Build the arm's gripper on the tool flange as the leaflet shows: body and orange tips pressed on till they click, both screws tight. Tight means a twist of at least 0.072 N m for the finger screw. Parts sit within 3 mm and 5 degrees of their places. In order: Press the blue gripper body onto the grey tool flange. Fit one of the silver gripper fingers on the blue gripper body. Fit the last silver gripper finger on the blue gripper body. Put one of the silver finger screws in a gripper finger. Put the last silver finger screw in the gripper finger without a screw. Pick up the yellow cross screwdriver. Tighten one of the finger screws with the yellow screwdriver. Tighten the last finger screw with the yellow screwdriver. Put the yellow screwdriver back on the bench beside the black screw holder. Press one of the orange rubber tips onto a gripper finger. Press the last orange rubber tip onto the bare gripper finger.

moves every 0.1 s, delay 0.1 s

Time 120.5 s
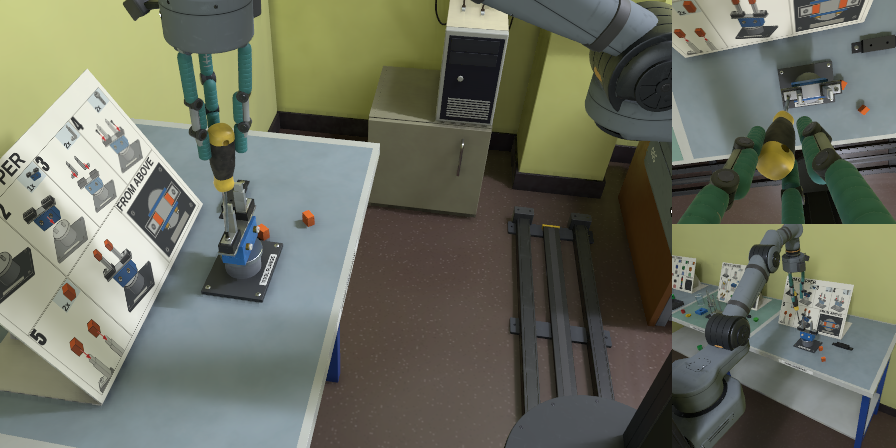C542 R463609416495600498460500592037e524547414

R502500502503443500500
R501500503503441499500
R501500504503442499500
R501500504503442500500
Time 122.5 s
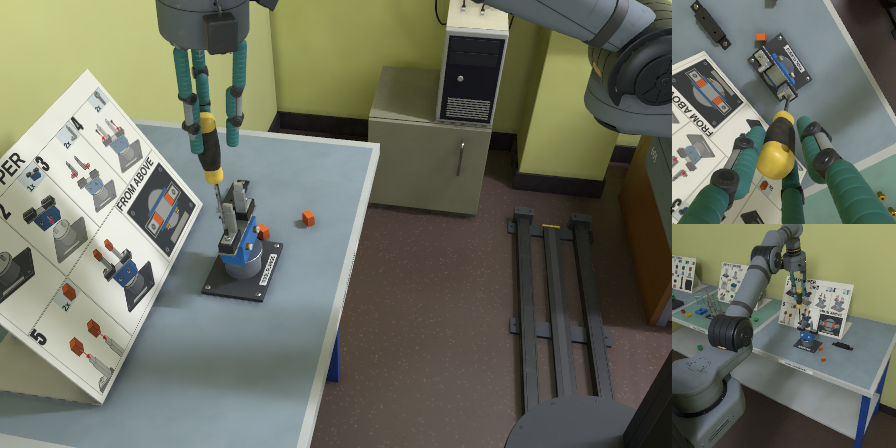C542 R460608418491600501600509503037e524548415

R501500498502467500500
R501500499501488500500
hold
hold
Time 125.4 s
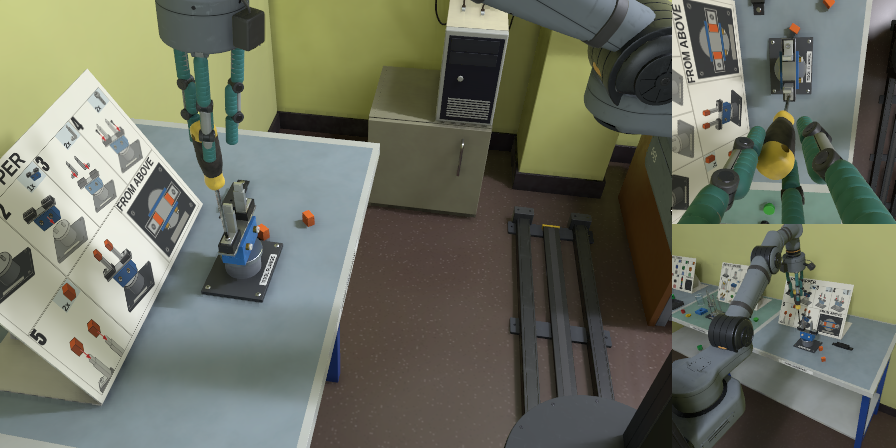C542 R460610417492600499588508546037e524548416

R500505503497555500490e501502503
R500505504496557500504
R501505504496557499500
R502505503496557499500
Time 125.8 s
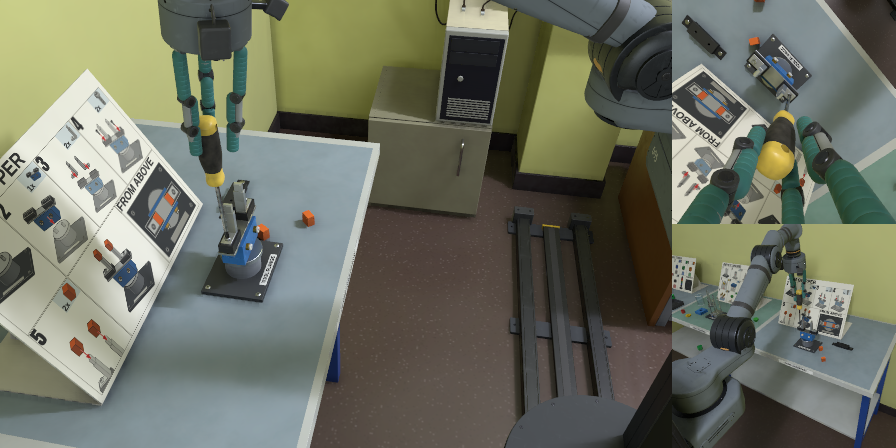C542 R460610419491600502594509467037e525547416

R502505502496558500500
R503505502496558500500
R502505501495557500500
R502505499495557500500
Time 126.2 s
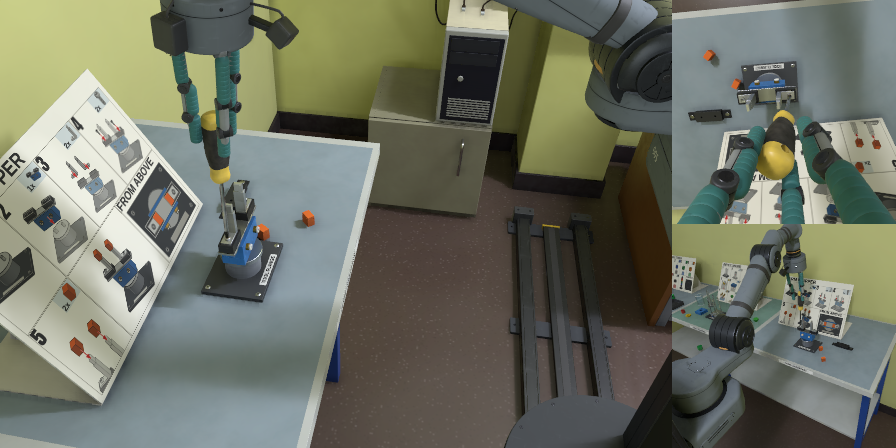C542 R462610420492600504535506406037e525546416

R502505498496557500500
R502505498496557500500e498504501
R501505498496557500500e498506501
R501505498495557500500e499503501
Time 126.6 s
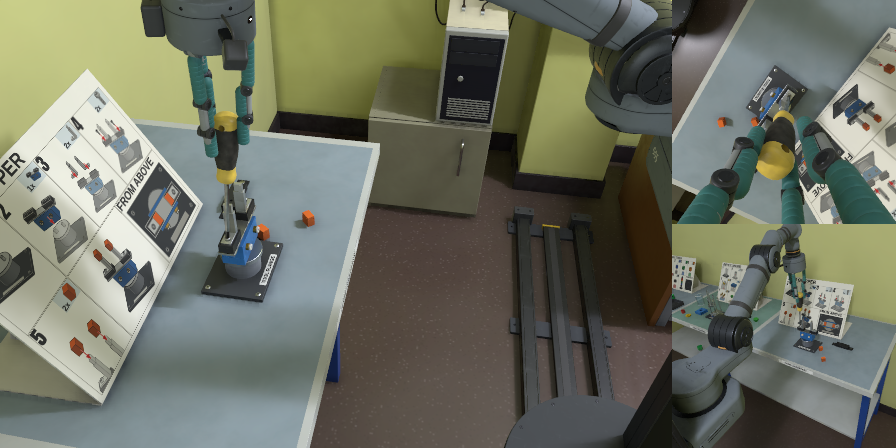C542 R463610420495600504451501413037e525547415

R501505497496558501500e499501502
R500505496496558501500e500499502
R499505497496557500500
R498505497496553500500
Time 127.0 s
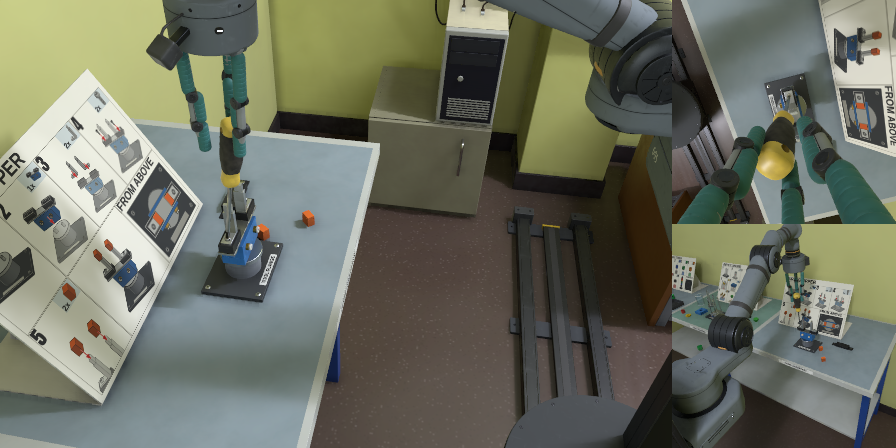C542 R464610418496600502402497481037e525547415

R498505498498533500500
R498505499499512500500
hold
hold
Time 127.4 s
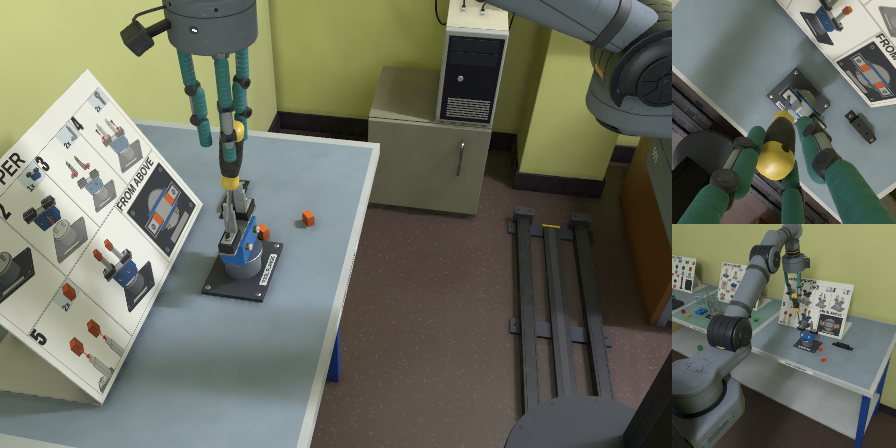C542 R464610417497600500402497521037e524547415

hold
R498505500499515500500
R497505499498531500500
R497504499498537500500
R497504499498535500500
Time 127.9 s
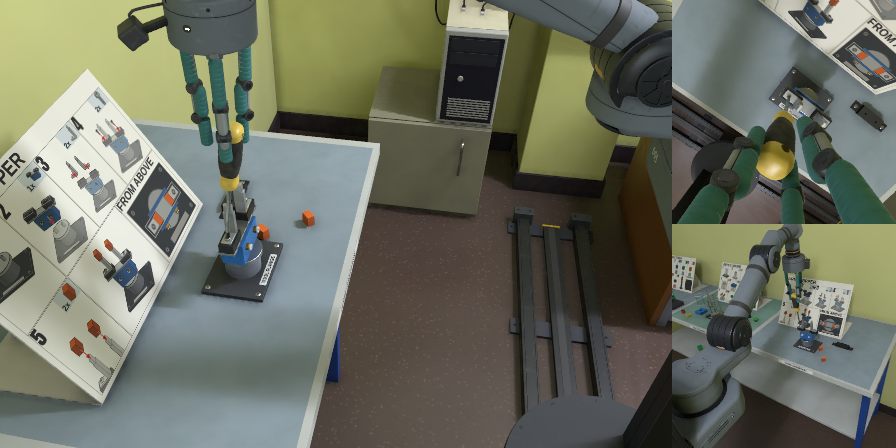C542 R464610417497600500409497542037e524547415

R498505500499522500500
hold
hold
R498504501500501500500
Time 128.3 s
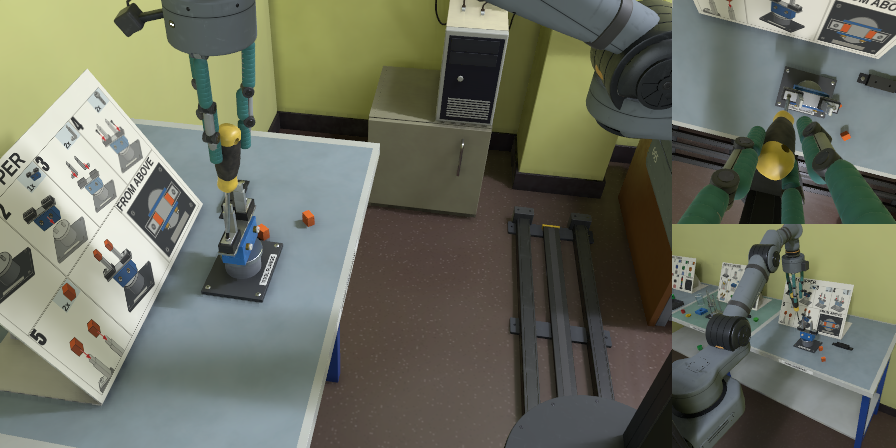C542 R464610416496600499428498569037e524546415

hold
hold
hold
R498505501499516500500
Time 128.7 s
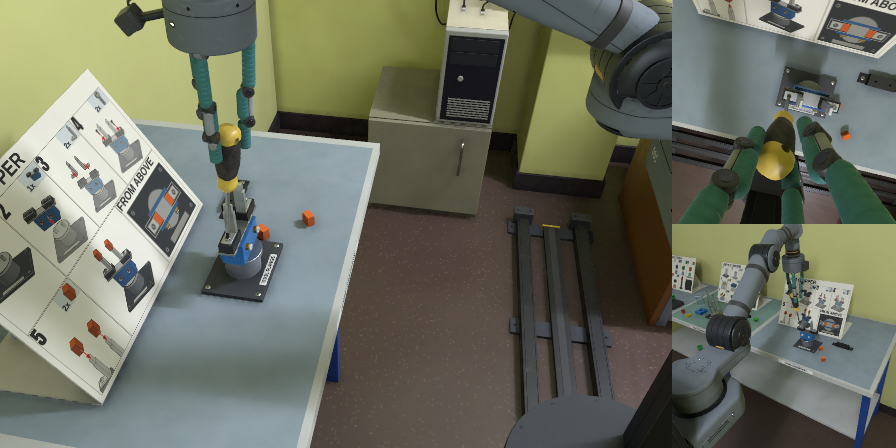C542 R464610416496600499428498570037e525546415

R497505500498531500500
R496505500498537500500
R496505499498535500500
R497505500499523500500
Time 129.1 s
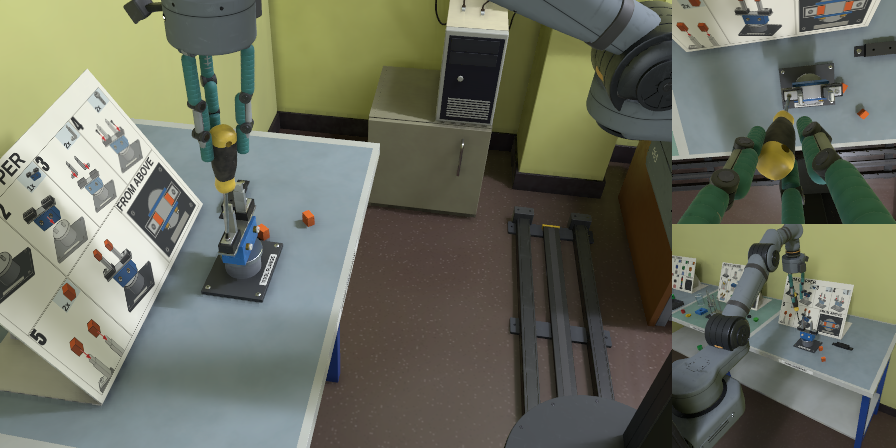C542 R463610416495600498457500590037e525546414

hold
hold
hold
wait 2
R499503501501495499500
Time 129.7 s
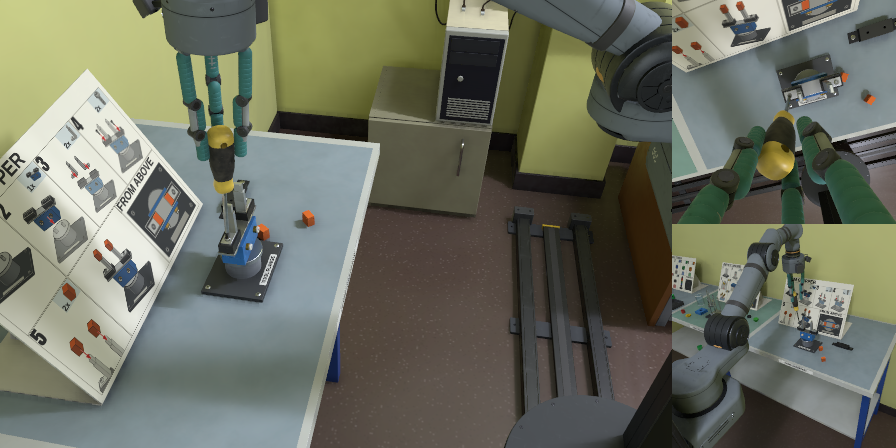C542 R463610416494600497475501597037e525545414

R499501501501490499500
R500499501
R500496501501497500500
R500493501
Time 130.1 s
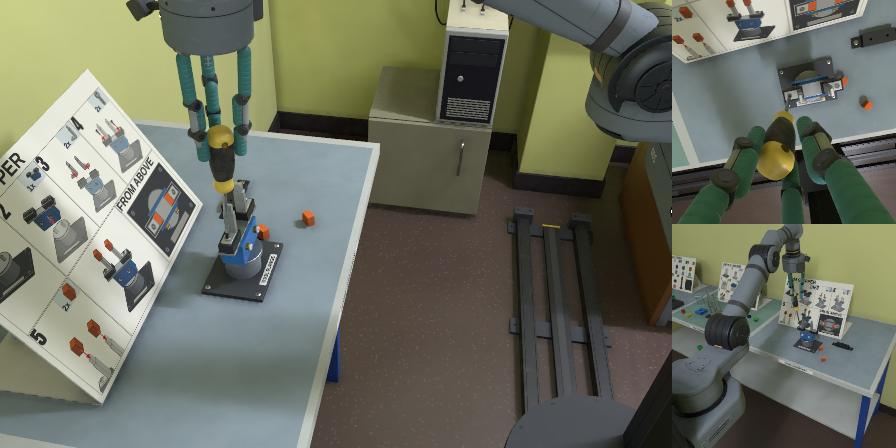C542 R463610416495600498467501594037e524546414

R501492500500499500500
R503495500500494500500
R505497501501486500500
R509497501501475501500
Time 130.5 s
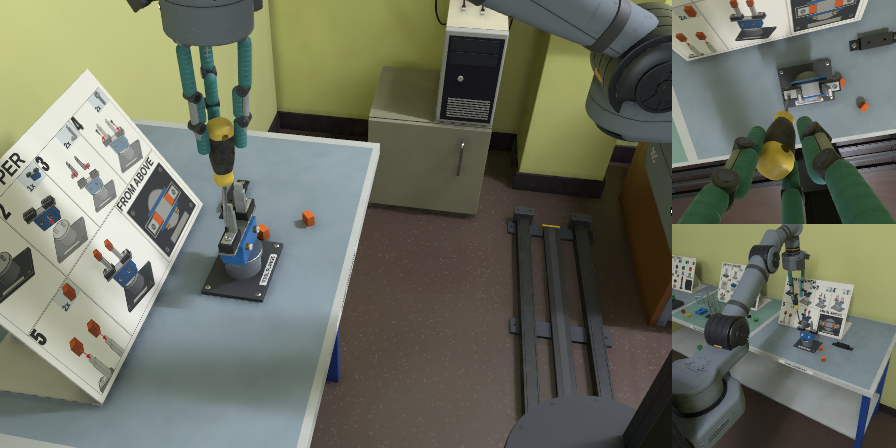C542 R463607416495600498463500593037e524546414

R511497501502465501500
R514496505502456501500
R515497508503449501500
R513498512503446501500
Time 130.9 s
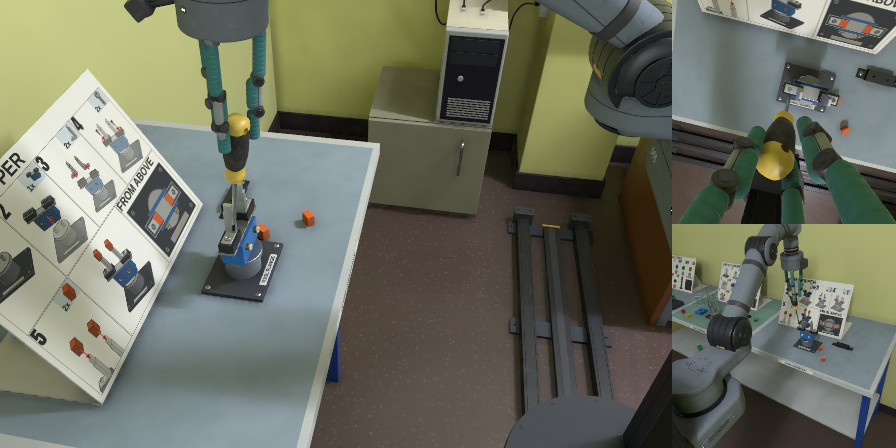C542 R468606417495600499422497563037e530538415

R510499515503446501500
R507499517503446501500
R505499518503445500500
R503500518503445500500
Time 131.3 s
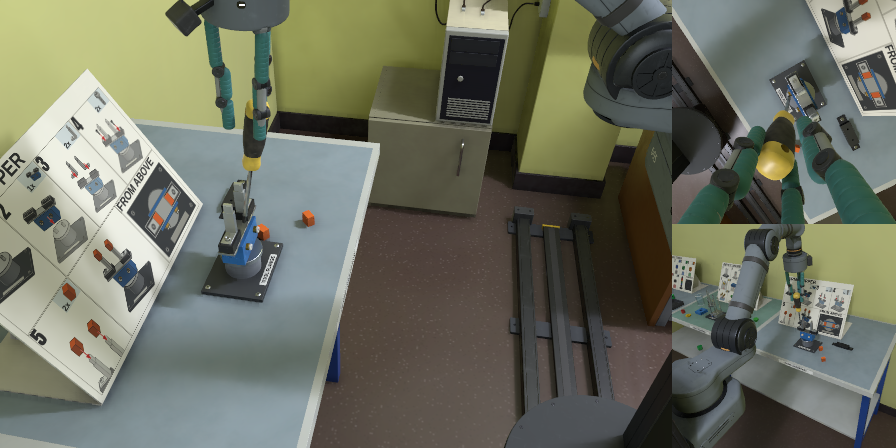C542 R472606422494600499400494496037e536532421

R501500518503446501500
R499500517504446501500
R498500516504446501500
R496500515504445501500
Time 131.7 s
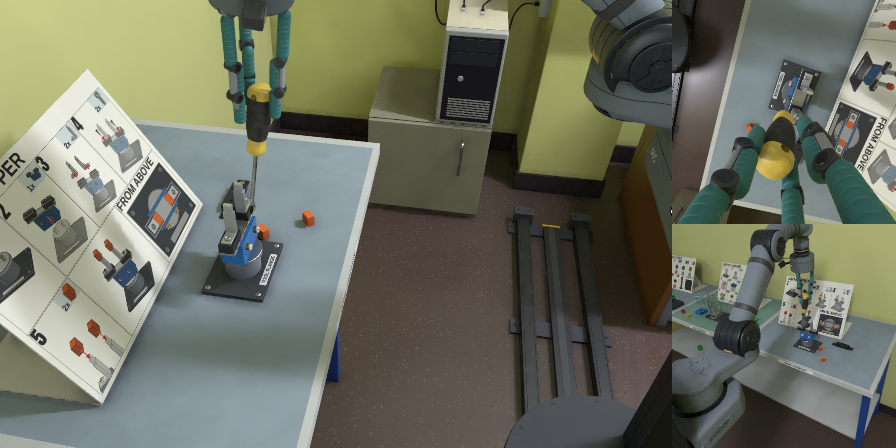C542 R473606431493600499444495417037e537533426

R495500514504445501500
R494500513504446500500
R494500512504446500500
R493500508504445501500
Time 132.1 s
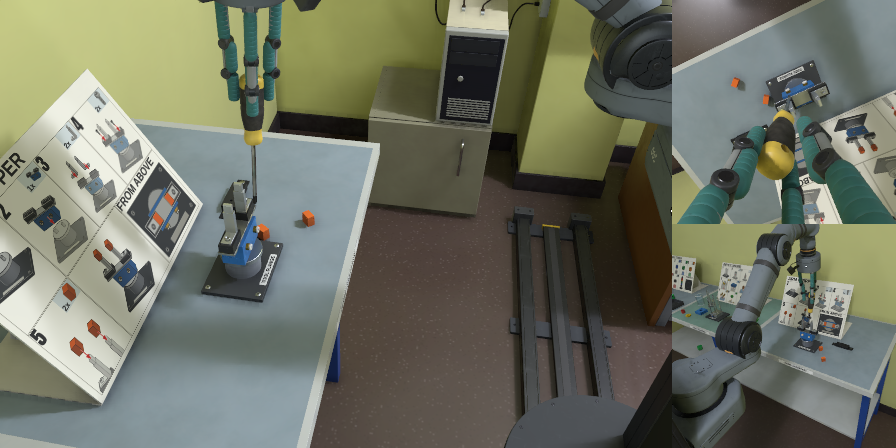C542 R471605437493600499523501403037e534537430

R493500505505445501500
R492500501505446501500
R491500498505446501500
R492502497504447500500
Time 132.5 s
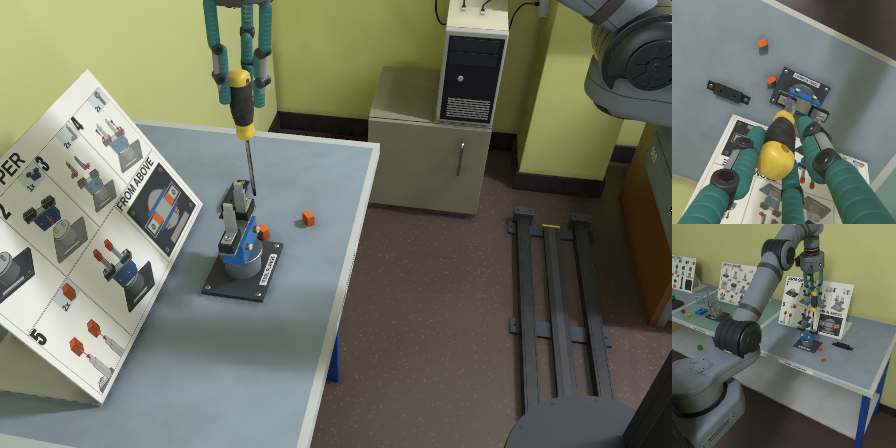C542 R468606440492600500587507451037e531541431

R493502497504450500500
R494502498504459501500
R496502498503468501500
R498502498502480500500
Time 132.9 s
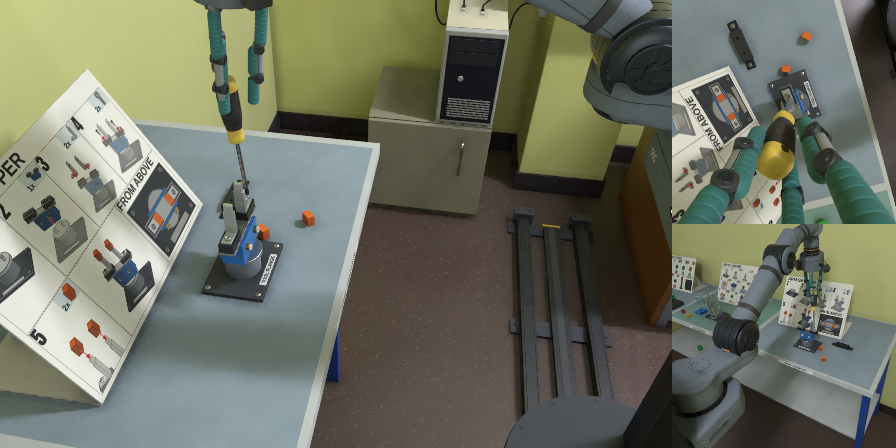C542 R465607439492600500597508522037e528546429

R499502499501490500500
hold
hold
hold
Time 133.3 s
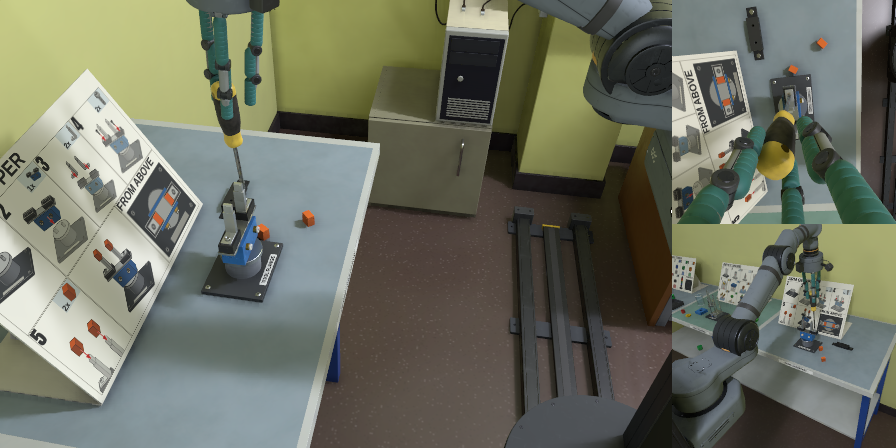C542 R464607438492600500591507541037e527546429

hold
hold
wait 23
R500502500
R500505500500504500500
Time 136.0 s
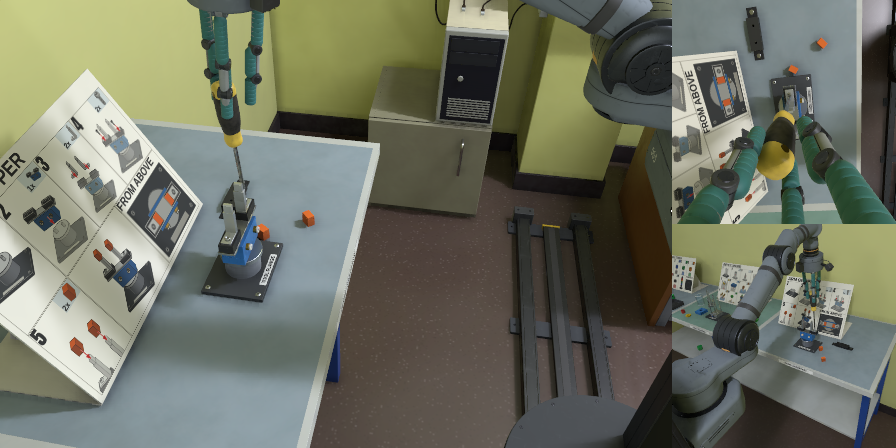C542 R464607438492600500591507541037e527546429

R500506502498524500500
R499505504497546501500e501501504
R501505504497556501500e501501504
R501505504496558500500
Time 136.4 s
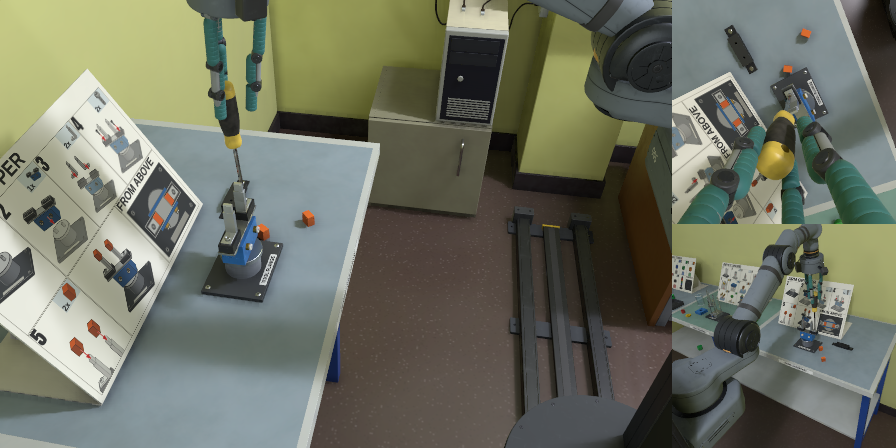C542 R464609439491600502599509495037e528546430

R502505504496559500500
R502505502496559500500
R503505501496559500500
R503504501496559500490
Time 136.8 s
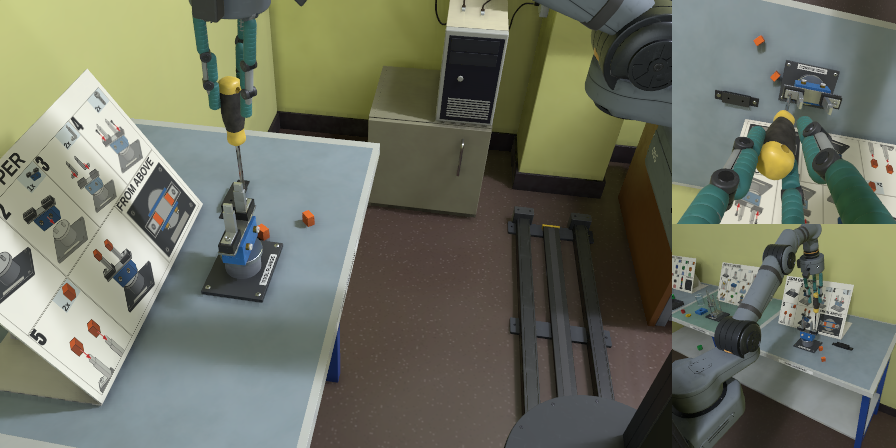C542 R465609441492600504559508420037e528545430

R503504500496558500504
R504504499496558500500
R504504498495559501500e500502503
R503504498495559501500e499504504
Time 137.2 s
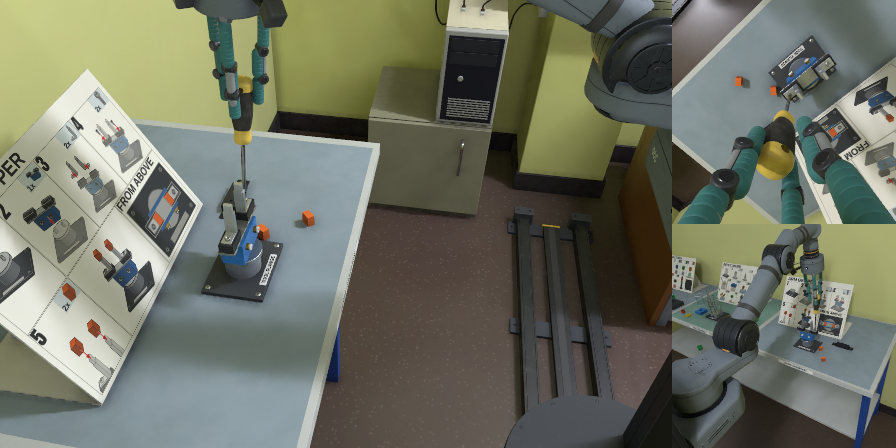C542 R467609441495600505475504403037e528546429

R502504498496558501500
R501504496496558500500
R501504495496559501500
R500504496496559501500
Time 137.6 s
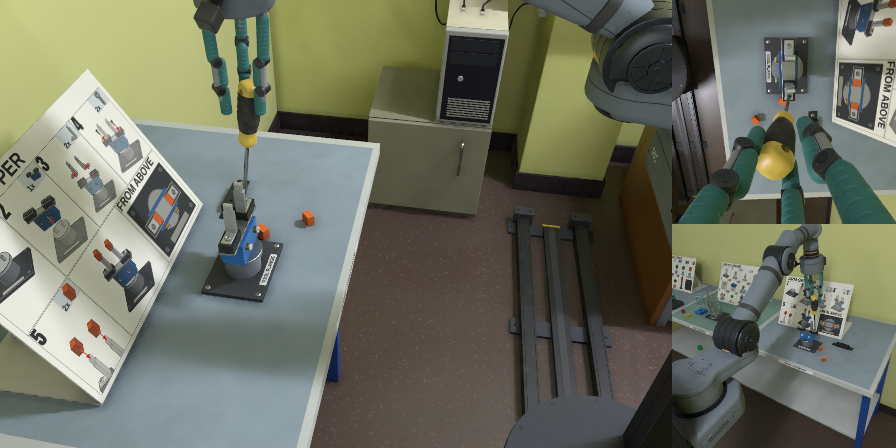C542 R468609440497600503409499459037e527547429

R499503496496558501500
R498503497496558500500e499505502
R497503496496558500500
R497503497496559501500
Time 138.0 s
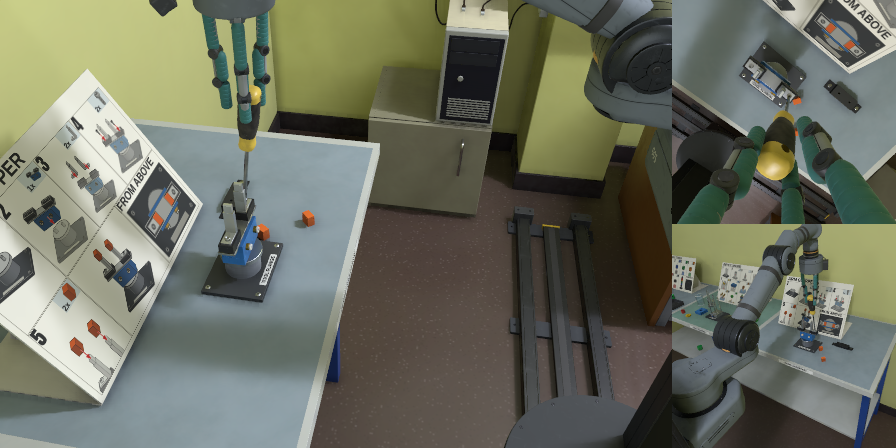C542 R468609438497600500410497544037e527546429

R496502497497559501500
R496500498497554501500
R497498499498534500500
R499495500499508500500
